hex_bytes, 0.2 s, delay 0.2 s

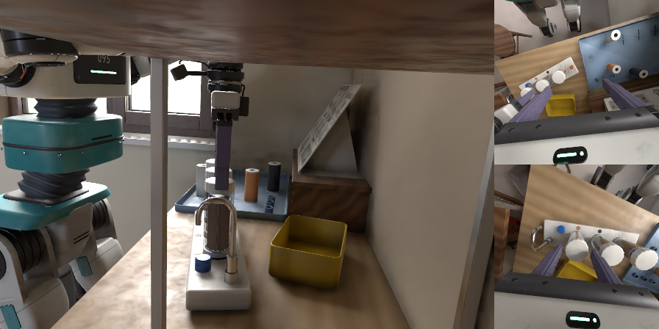R -41 181 694, 0 100 0, -10 0 100, 72. L -50 14 957, 0 100 0, 24 0 97, 128. Base. Camera 381, 1 21 98, 100 -5 0

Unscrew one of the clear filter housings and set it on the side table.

80B8088A480080080073F800800800800800800000800800800
